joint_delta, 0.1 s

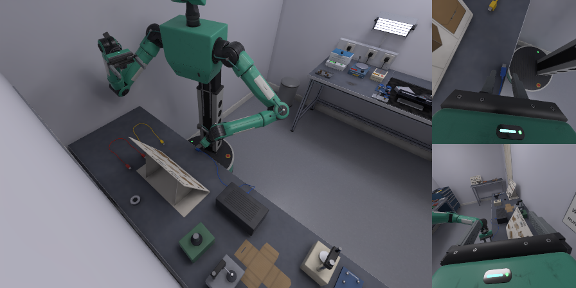R joints 44 24 -14 131 -101 75 -1, 491 -62 1396, 33 92 -22, 94 -34 2, 110. L joints 4 54 -31 119 -104 68 -59, 384 210 931, -4 -59 -81, -100 8 -1, 36. Torso joints 806. Base. Camera 1077 670 1879, -59 -30 -75, -46 89 1

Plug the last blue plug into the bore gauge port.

L499500500499500499499500 B500500500
